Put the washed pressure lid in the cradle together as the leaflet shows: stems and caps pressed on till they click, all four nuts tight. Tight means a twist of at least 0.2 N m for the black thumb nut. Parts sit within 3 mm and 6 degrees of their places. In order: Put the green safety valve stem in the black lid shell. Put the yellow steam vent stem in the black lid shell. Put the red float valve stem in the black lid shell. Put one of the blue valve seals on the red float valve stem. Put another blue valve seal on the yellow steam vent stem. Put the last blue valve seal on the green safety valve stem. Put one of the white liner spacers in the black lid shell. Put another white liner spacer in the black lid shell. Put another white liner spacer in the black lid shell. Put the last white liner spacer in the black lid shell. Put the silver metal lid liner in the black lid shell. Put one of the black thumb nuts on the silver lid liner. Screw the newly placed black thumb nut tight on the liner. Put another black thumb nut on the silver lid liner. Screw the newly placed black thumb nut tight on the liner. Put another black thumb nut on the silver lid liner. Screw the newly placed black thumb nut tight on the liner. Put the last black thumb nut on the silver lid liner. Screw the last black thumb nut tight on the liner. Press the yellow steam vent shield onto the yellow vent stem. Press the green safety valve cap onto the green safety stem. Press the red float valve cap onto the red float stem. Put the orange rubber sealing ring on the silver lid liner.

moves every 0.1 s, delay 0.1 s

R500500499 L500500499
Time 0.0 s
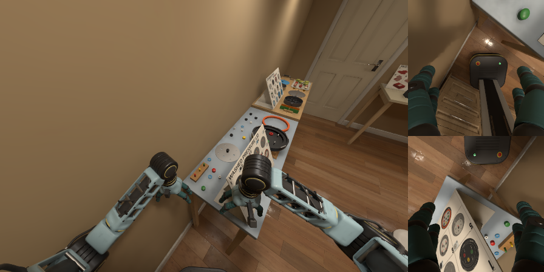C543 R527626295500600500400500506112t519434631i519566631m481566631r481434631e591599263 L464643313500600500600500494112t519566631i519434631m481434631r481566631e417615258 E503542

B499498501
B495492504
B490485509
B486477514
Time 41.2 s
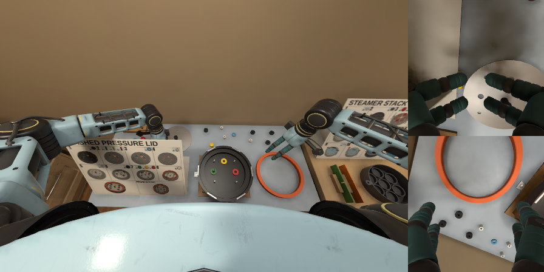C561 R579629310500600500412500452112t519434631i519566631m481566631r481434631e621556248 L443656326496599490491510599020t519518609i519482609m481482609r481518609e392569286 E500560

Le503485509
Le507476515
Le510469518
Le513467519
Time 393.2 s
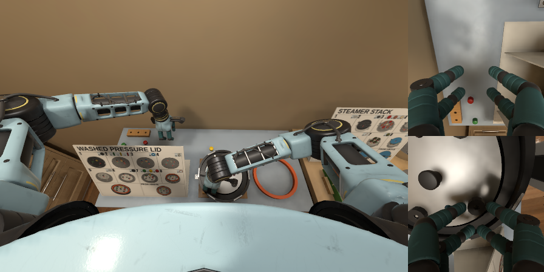C561 R502657280491600502487500401028t518479630i519522631m481509627r481490627e578579293 L453641335500600500496500400034t518525631i519475631m481475631r481525631e396557293 E500560

R505499489500427500500m500511503r500490503
R507499490500426500500t500498501m500509503r500492503
R508499492500427500500t500503500i500496500m500500502r500500502
R509500494500431499500t500504500m500498501
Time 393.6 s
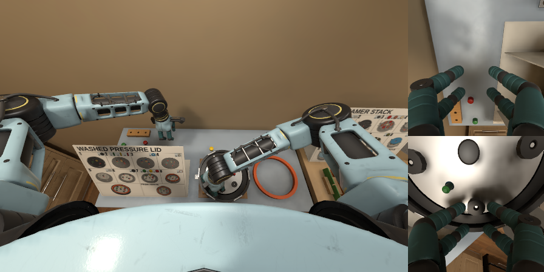C561 R503657277493600496559501419029t518478630i519523631m481518629r481482629e574570298 L453641335500600500496500400034t518525631i519475631m481475631r481525631e396557293 E500560

R509501496500439499500t500504500i500496500m500497501
R506501498500459499500t501500500i500499500m500500501r500501500
Rt500509497i500486495m500487495r500513495
R502500499500493500500t500518492i500472487m500474487r500526487
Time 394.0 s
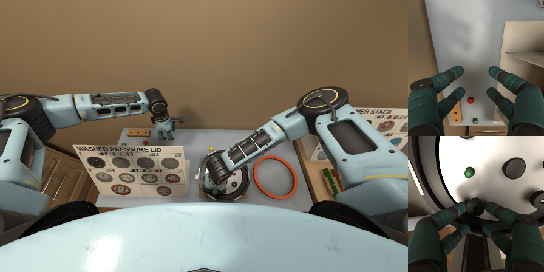C561 R507657275499600492600500491024t519480631i519520631m481518631r481483631e568562302 L453641335500600500496500400034t518525631i519475631m481475631r481525631e396557293 E500560

Rm500475487
Rt500510496i500483493m500494497r500506497
R500500499500504500500t500508498i500486495m500498500r500502500
R497500499500521500500t500509497i500485494m500497499r500503499
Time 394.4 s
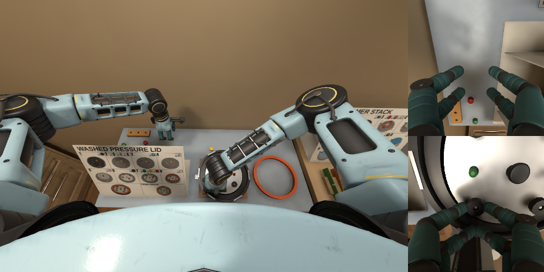C561 R507657275500600492600500497021t519482630i519518630m481506626r481495626e567562302 L453641335500600500496500400034t518525631i519475631m481475631r481525631e396557292 E500560

R494500500500540500500
R492500502500557500500t500511496i500483493m500494497r500506497
R491500503500567501500t500513495i500479491m500491495r500509495
R492500505500572501500t500515494i500475488m500487493r500512493
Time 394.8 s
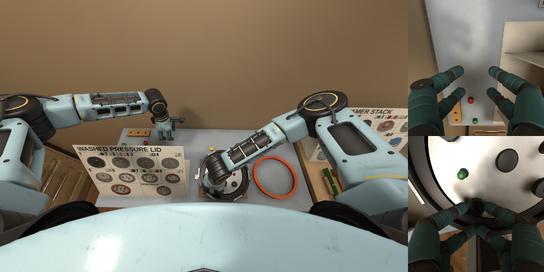C561 R505658275498600492595500468021t519482630i519518630m481507627r481494627e570566301 L453641335500600500496500400034t518525631i519475631m481475631r481525631e396557293 E500560

R493500507501573500500t500517493i500472486m500485491r500515491
R495500508500573500500t500519492i500469484m500482489r500518490
R497500509500573500500t500516493i500475488m500485491r500515491
R499500509501569500500t500505498i500491497m500495497r500505497
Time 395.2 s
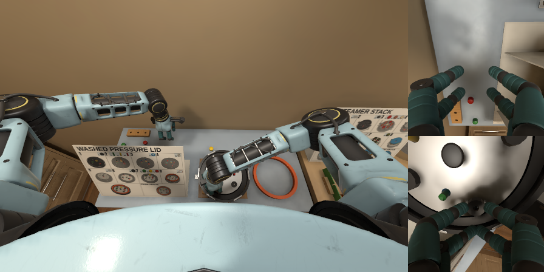C561 R502658278492600498527500404019t518482630i519518630m481506626r481495626e575575295 L453641335500600500496500400034t518525631i519475631m481475631r481525631e396557292 E500560

R501500507501558500500t500499500i500501500m500501500r500498500
R500499502501521500500t500497500i500503500m500503500r500496500
R499498496501481500500t500497500i500504500m500504500r500496500
R499498492500450501500m500503500
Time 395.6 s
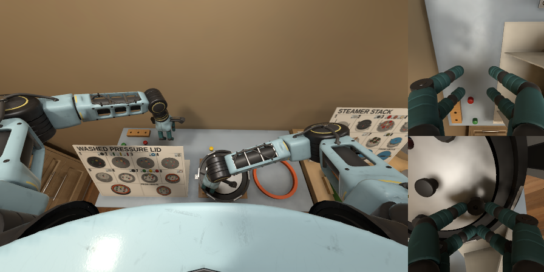C561 R502658281493600503462500408024t518480630i519520630m481508627r481493626e579582290 L453641335500600500496500400034t518525631i519475631m481475631r481525631e396557293 E500560

R501499490500435500500i500501500e489475518
R503499489500429500500m500506502r500494502e486472519
R505499489500427500500t500500501i500500501m500509503r500491503
R507499490500426500500t500499501i500501501m500510503r500490504
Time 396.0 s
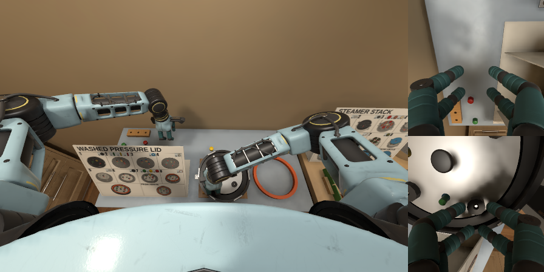C561 R502657278492600498529501404028t518478630i519522630m481511627r481489627e576575296 L453641335500600500496500400034t518525631i519475631m481475631r481525631e396557293 E500560

R508499491500427500500t500503501i500496501m500503503r500497503
R509500494500431500500
R509501496499442499500t500504500i500495500m500498501r500503501
R504501499499479499500t500501500i500498499m500500501r500499500
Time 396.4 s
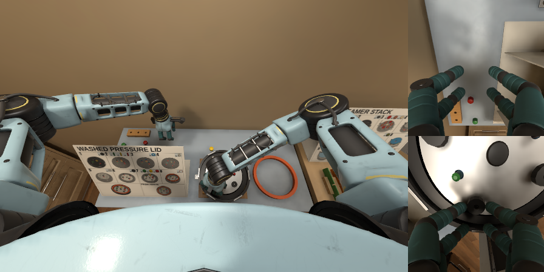C561 R505657275496600493592501461024t518480631i519520631m481518631r481482631e570565301 L453641335500600500496500400034t518525631i519475631m481475631r481525631e396557293 E500560

R498501500500519500500t500509497i500484494m500487495r500513495
R494501503500551500500t500518492i500471486m500474487r500526487
R492501504500566500500t500524488i500463478m500467479r500532480
R493500506500572500500t500522489i500464479m500477485r500522486
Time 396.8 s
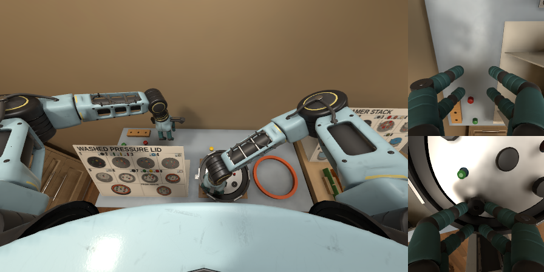C561 R505658275497600492591500459020t518482630i519518631m481507627r481494627e570566301 L453641335500600500496500400034t518525631i519475631m481475631r481525631e396557293 E500560

R494500508501573500500t500523489i500463479m500477486r500522486
R496500509501573500500
R498500509501573500500t500518493i500471486m500483490r500517491
R501500509501569501500t500506498i500489497m500494497r500506497
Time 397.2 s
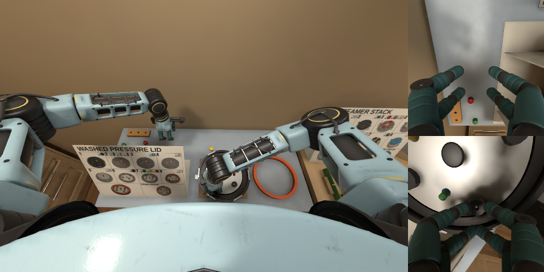C561 R502658278493600498527500404018t518483630i519518631m481505627r481495626e575575296 L453641335500600500496500400034t518525631i519475631m481475631r481525631e396557293 E500560

R502499508501558501500t500499500i500501500m500501500r500499500
R501499502500521501500t500497500i500503500m500503500r500497500
R499499496500481500500t500496500i500504500m500504500r500496500
R499498491500450500500
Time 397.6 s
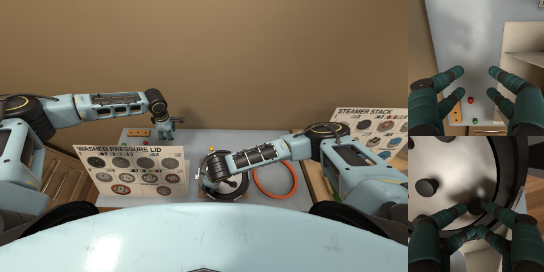C561 R502658281492600503462500408023t518481630i519520631m481507627r481493627e579581291 L453641335500600500496500400034t518525631i519475631m481475631r481525631e396557293 E500560

R500498490500435500500i500501500
R503498489500429500500i500501500m500508502r500492502
R505499489500427500500t500499501m500510503r500490503
R507499490500426500500m500510503r500489503
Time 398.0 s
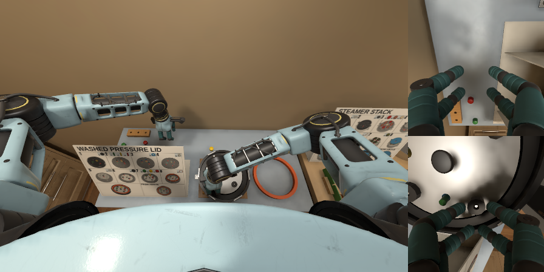C561 R502657278492600498529500404028t518478630i519523631m481511627r481489627e576575295 L453641335500600500496500400034t518525631i519475631m481475631r481525631e396557293 E500560

R509500492500427500500t501503501i500495500m500502503r500498503
R509500495500431500500t501505500
R509501497500439500500t500505500i500495500m500498501
R507501498500459500500t500507498i500490497m500491497r500508497
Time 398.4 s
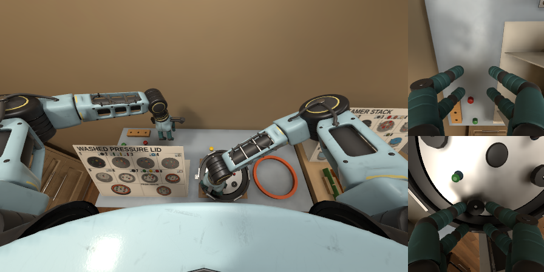C561 R505657275496600493592501461024t519480631i519520631m481518631r481482631e570566301 L453641335500600500496500400034t518525631i519475631m481475631r481525631e396557293 E500560

R504500499500479500500t500513495i500479492m500481492r500518492
R502500499t500516493i500475488m500478489r500521489
Rt500513495i500479491m500488494r500512495
Rt500510496i500484493m500497498r500503499
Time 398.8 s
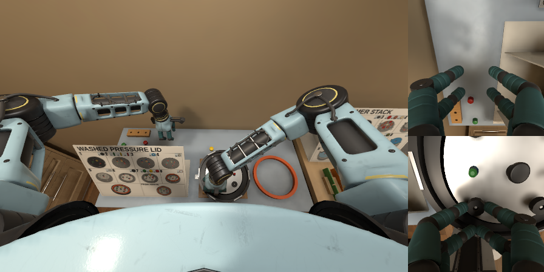C561 R507658275499600492600501496020t519482631i519518631m481506627r481494626e568562302 L453641335500600500496500400034t518525631i519475631m481475631r481525631e396557293 E500560

R500500499500504500500i500482493m500496498r500504499
R497500500500520500500t500518492i500473486m500486492r500514492
R494500500500540500500t500522490i500467482m500480488r500520488
R492500502500557500500i500466480m500480487r500520487
